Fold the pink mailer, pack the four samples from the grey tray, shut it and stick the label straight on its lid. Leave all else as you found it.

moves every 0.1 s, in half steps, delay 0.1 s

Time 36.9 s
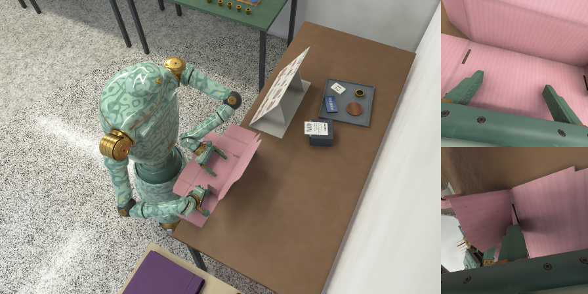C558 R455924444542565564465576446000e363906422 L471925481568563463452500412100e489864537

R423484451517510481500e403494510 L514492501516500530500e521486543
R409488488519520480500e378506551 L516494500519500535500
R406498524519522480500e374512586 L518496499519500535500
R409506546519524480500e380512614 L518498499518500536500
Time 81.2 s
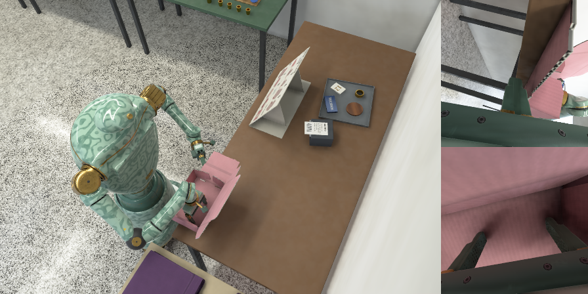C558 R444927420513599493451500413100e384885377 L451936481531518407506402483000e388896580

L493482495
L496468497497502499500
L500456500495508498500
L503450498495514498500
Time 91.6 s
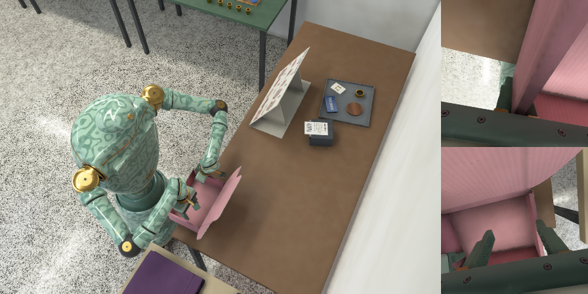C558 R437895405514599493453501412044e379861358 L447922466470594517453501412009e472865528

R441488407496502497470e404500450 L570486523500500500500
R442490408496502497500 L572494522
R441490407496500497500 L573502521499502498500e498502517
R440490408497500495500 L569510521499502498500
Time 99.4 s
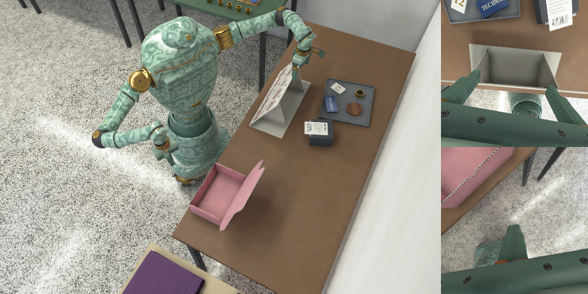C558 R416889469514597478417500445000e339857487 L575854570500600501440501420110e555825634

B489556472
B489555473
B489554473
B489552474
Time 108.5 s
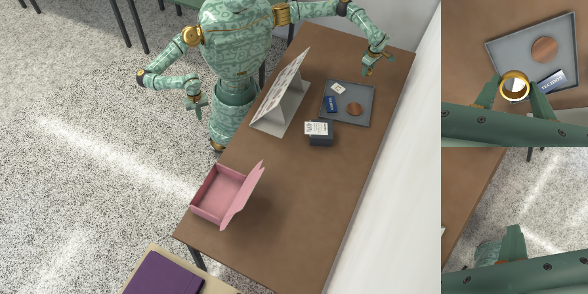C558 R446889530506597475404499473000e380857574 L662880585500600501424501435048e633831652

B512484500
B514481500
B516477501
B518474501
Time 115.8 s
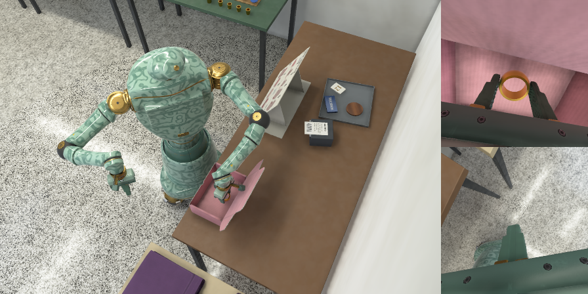C558 R368889431507597475404499472000e302857473 L477921436500600501452501412048e518843489

L500526500
L500514500
L500504500
L500500503500502500514
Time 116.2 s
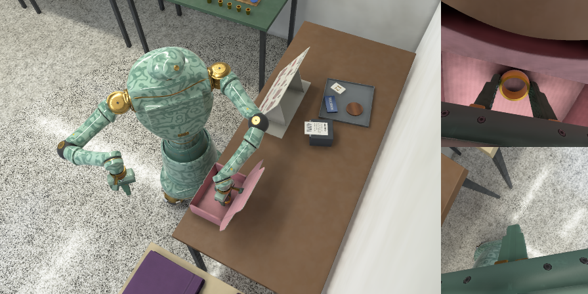C558 R368889431507597475404499472000e302857473 L477926436500600501452501412048e517845489

L500500503500502500509
L500500500500500500500
hold
hold
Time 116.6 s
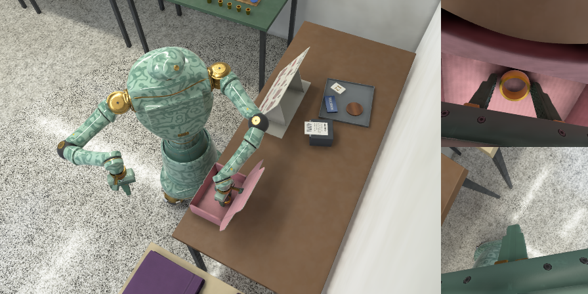C558 R368889431507597475404499472000e301857473 L477926437500600501451501413057e517845489

hold
L502476501
L502448501
L500418500
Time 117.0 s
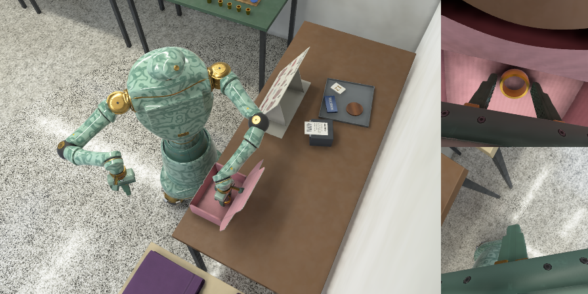C558 R368889431507597475404499472000e302857473 L477923436500600501451500413057e518844489

L500402503
L508394512
L517398527
L530416551
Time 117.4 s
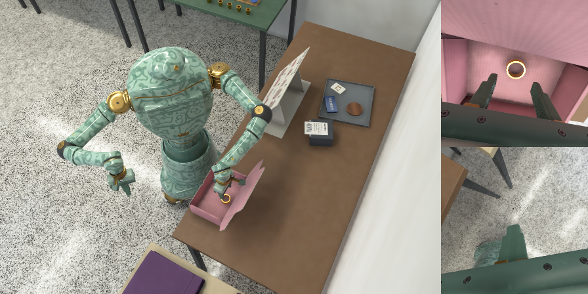C558 R368889431507597475404500472000e301857473 L478903438500600500451500413057e521833492

L543438573500502500500
L553460586503508500500
L556472592503510500540
L558478593503512500540
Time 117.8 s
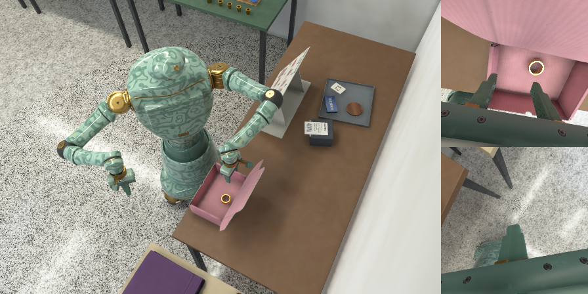C558 R368889431507597475404500472000e301857473 L487891453500600500448500414057e533823504

L556478594503512500540
L558476593503514500519
L559476591503512500500
L561478593501512498500
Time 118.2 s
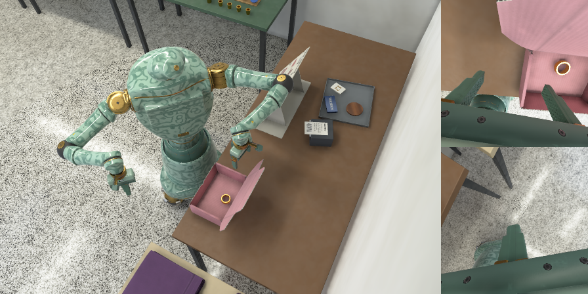C558 R368889431507597475404500472000e301857473 L501885474500600500440500420106e548823529

L561480593501512498500
L567480585503514500500
L577480570503514500500
L588484532503512500500
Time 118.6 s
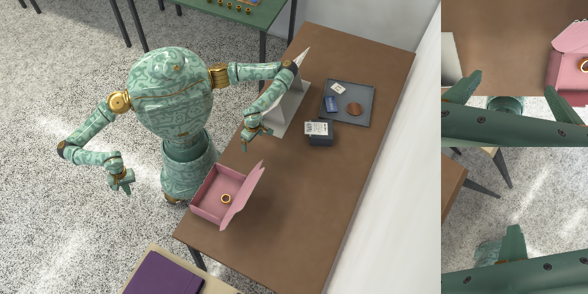C558 R368889431507597475404500472000e301857473 L513882490500600500433499426106e553827547

L597492493503512500500
L599498463503512500500
L593502448501512498500
L593502439500514497500
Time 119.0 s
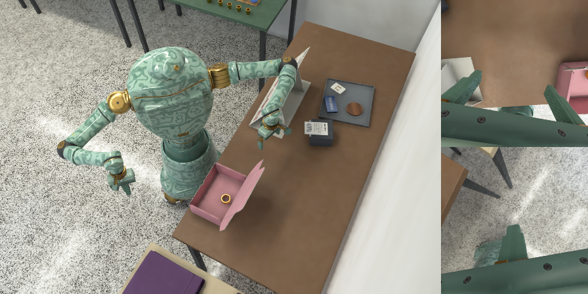C558 R368889431507597475404499472000e301857473 L533880487499600501427499432106e554831557

L595500436500514497500
L594500435500512497500
L592502437500512497500e492486441
L591502438498512499500
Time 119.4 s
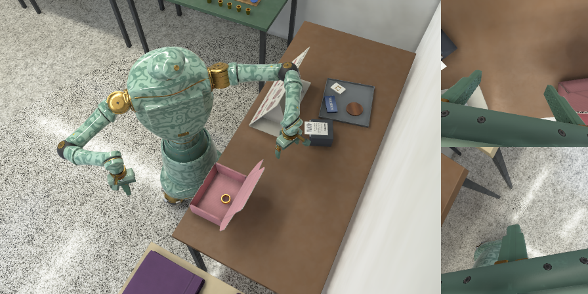C558 R368889431507597475404499472000e301857473 L553880474499600501421500439106e553830547

L589498441497512497500
L574500452498512496500
L552500466500512497500
L528500482498508499500
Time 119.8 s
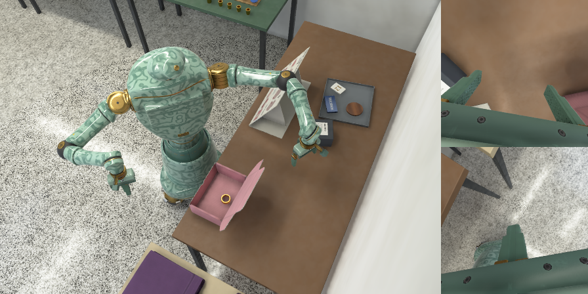C558 R368889431507597475404499472000e302857473 L569880463499600501416500446106e550828533

L509500495
hold
hold
hold
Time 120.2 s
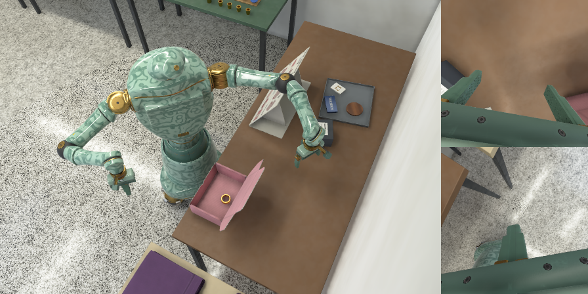C558 R368889431507597475404499472000e302857473 L571880461500600500414500448106e549829530

B499502500
B496506500
B493510500
B490514500
B487518500
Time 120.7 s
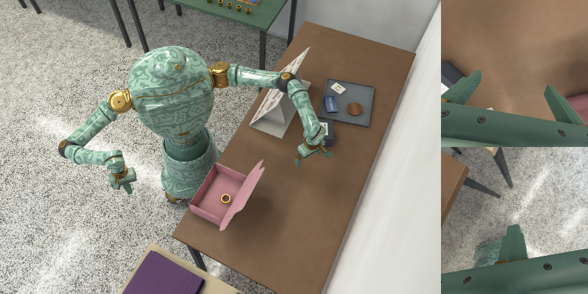C558 R370889434507597475404500472000e305857477 L574880464500600500414500448106e552829534

B484522499
B481525499
B479529500
B477532500
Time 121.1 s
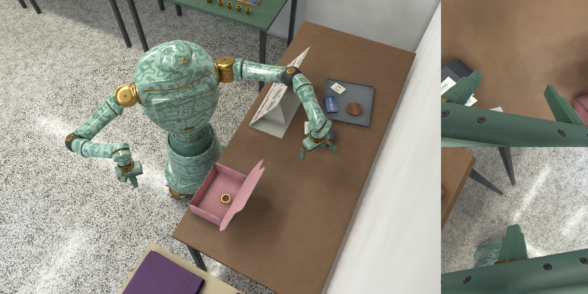C558 R376889442507597475404499472000e310857484 L580880471500600500414500449106e558829541

B475535499
B473538499
B471540499
B470542500
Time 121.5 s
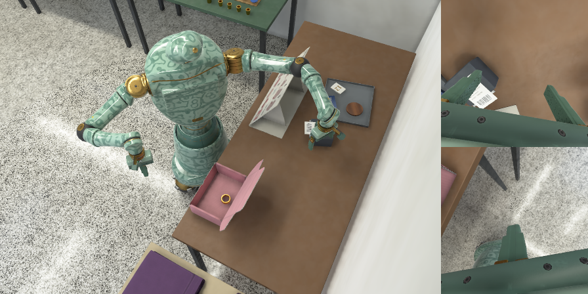C558 R387889456507597475404500473000e321857499 L591880485500600501414500449106e569829554

B469544500
B468545499
B467545499
B467546499
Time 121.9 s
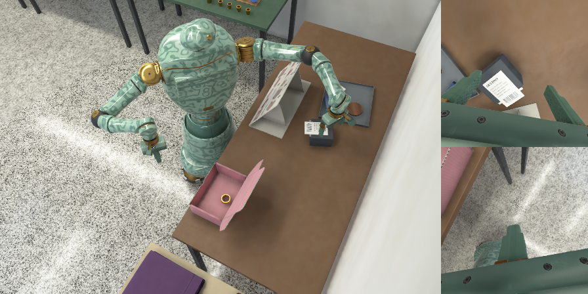C558 R401889474506597475404499473000e335857516 L605881503500600500414500449106e583829572

B467546499
B467545499
B468544500
B469543500
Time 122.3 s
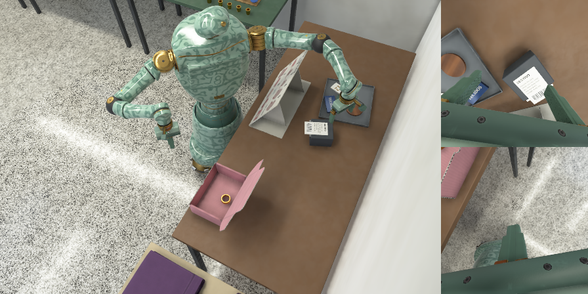C558 R416889493506597475404499473000e350857536 L620881521500600500414500449106e598829590

B470542499
B471540499
L500498500 B473538499
B475536500
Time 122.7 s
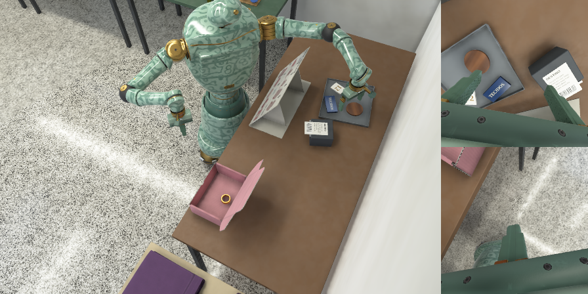C558 R429889510506597475404499473000e363857553 L633881538500600500414500449106e612829607

B477532500
B479528500
B481526499
B484522499
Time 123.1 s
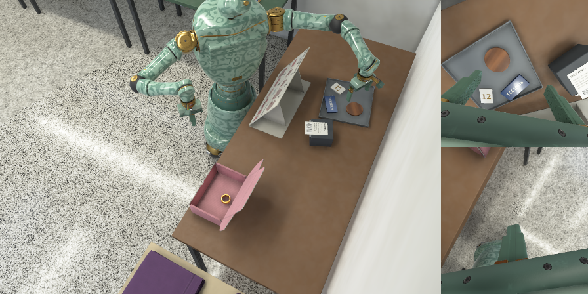C558 R441889525506597475404499473000e376857569 L645880553500600500414500449106e625829623

B487518500
B490514500
B493510500
B496506500
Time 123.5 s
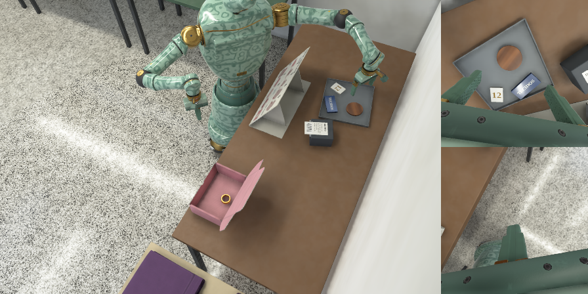C558 R446889531506597475404499473000e380857574 L650880559500600500414500449106e629829628

hold
hold
hold
hold
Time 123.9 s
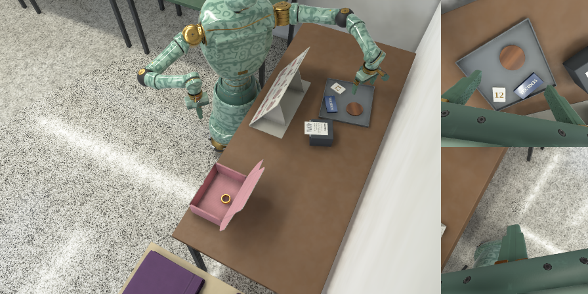C558 R447889532506597475404499473000e381857576 L651880560500600500414500449106e630829629

hold
L499542504
L499586507
L501608508
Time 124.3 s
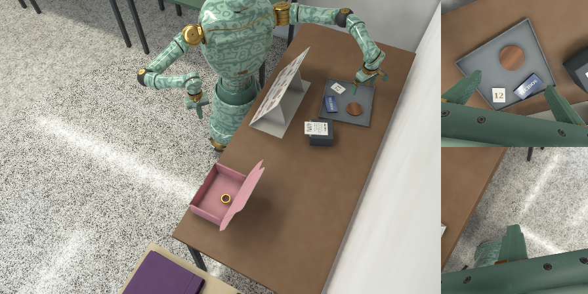C558 R447889532506597475404499473000e381857576 L651883560500600500414500449106e630830629

L502602510500498500500
L501582508
L503560505
L502532501
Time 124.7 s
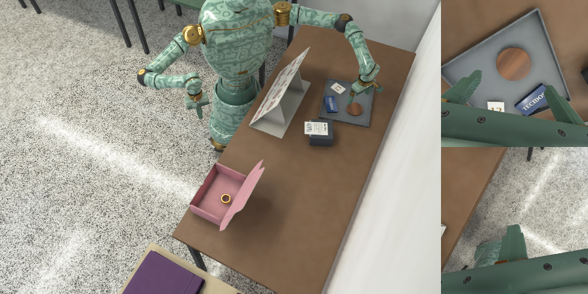C558 R447889532506597475404499473000e381857576 L651905562500600501414500449106e631838630

hold
hold
hold
hold
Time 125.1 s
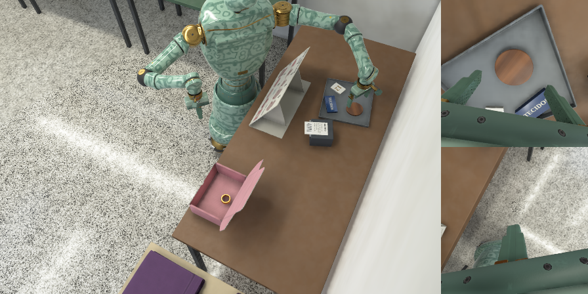C558 R447889532506597475404499473000e381857576 L652909562500600501414500449106e631840629

hold
L502538501
L504572501
L504578501
L500558500e493518486
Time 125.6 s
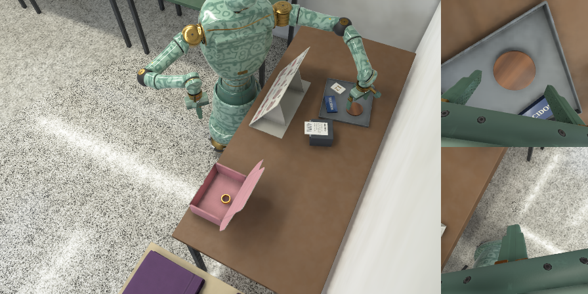C558 R447889532506597475404499473000e381857576 L652916562500600501414500448106e630843628

L499536502
L500520500498500499500
L500512500
hold
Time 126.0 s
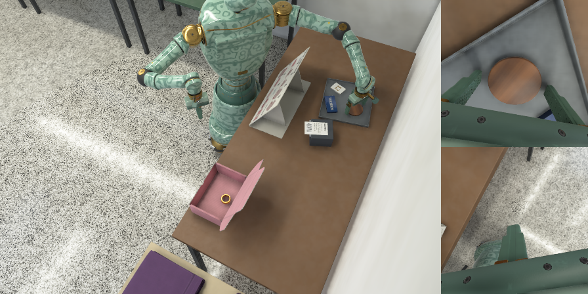C558 R447889532506597475404499473000e381857576 L652926562500600501414500449106e629847626

hold
L500498503500500500460
L500498503500500500460
L499498502500500500460
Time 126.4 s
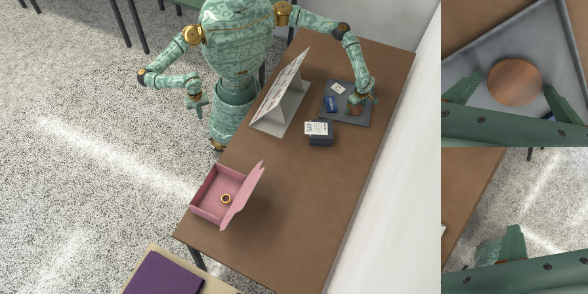C558 R447889532506597475404499473000e381857576 L652926562500600501414500449087e629847626

L500498500500500500490
L500496500500500500490
L499484502500500500490
L499464502
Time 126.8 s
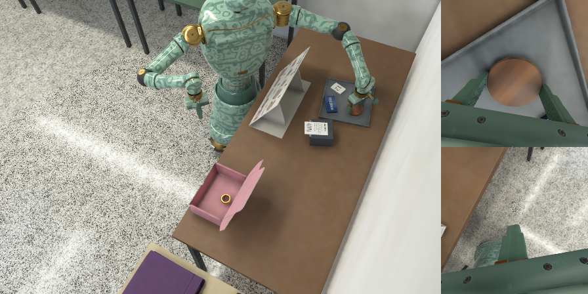C558 R447889532506597475404499473000e381857576 L652926562500600501414500449086e629847626

L499430502
L497402500
L499388502
L500388503
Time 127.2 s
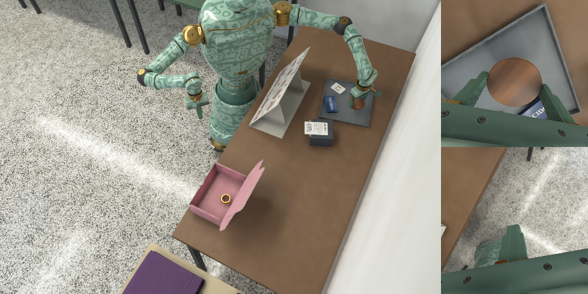C558 R447889532506597475404499473000e381857576 L652910562500600500414500449086e631841629

L500388503
L499390502
L500406500e496462499
L500432500e494468498
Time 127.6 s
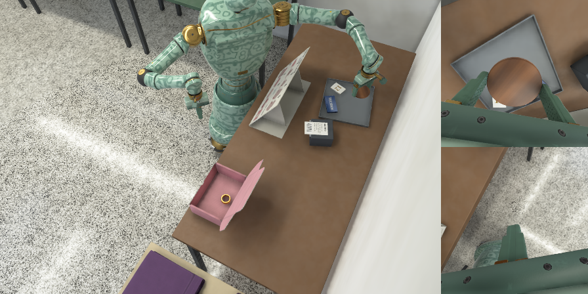C558 R447889532506597475404499473000e381857576 L652887562500600500414500449086e631833632

L500464500
hold
hold
hold
L499498502
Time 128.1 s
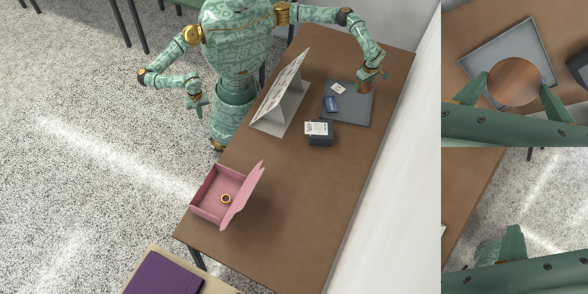C558 R447889532506597475404499473000e381857576 L652880562500600501414500449086e631829631

B502498500
B504495500
B506491500
B508489500
